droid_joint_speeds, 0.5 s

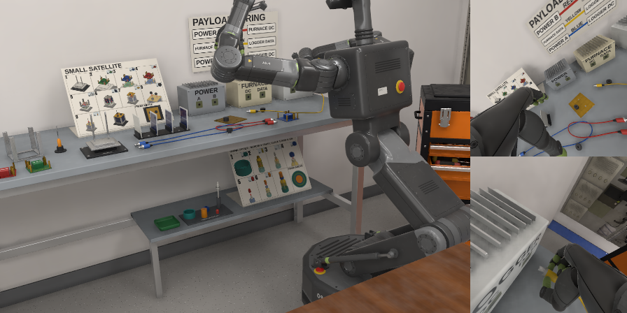R joints 108 37 -107 85 -113 98 -35, 605 -302 837, 23 3 -97, -5 -100 -4, 5, tips 18 32 107, 18 58 109, 6 45 62, -10 44 56, -22 42 51. L joints 117 62 -60 109 86 -105 44, 453 299 1112, 0 0 -100, -100 1 0, 96, tips 15 12 123, 21 -106 124, 4 -106 125, -13 -107 122, -28 -104 102. Torso joints 180. Base. Camera -1069 1425 1341, 76 -56 -33, -60 -80 -4

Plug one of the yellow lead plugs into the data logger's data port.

[-0.03, -0.10, 0.00, -0.24, -0.02, -0.06, -0.08, 1.00, 0.000, 0.000, 0.000, 0.000, 0.000, 0.000, 0.000, 0.000, 0.000, 0.000, 0.000, 0.000, 0.000, 0.000, 0.000, 0.00, 0.00, 0.00, 0.00, 0.00, 0.00, 0.00, 0.00, 0.000, 0.000, 0.000, 0.000, 0.000, 0.000, 0.000, 0.000, 0.000, 0.000, 0.000, 0.000, 0.000, 0.000, 0.000, 0.000, 0.000, 0.000, 0.000]
